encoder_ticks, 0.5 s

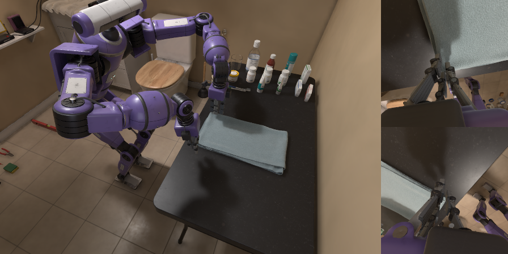R joints 122 82 -93 113 -89 64 -46, 598 -178 94, 16 12 -98, -95 -25 -18, 9. L joints 118 64 -87 99 93 -77 62, 615 109 63, 0 0 -100, 0 -100 0, 5. Torso joints 304. Camera 810 -736 833, -26 64 -72, 93 38 0
3441,2978,985,3337,1038,2773,1523,9,3391,2773,1056,3180,3104,1173,2751,5,304

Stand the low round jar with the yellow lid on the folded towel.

3376,3076,1004,3378,1026,2612,1272,10,3414,2836,1065,3198,3140,1147,2707,75,304
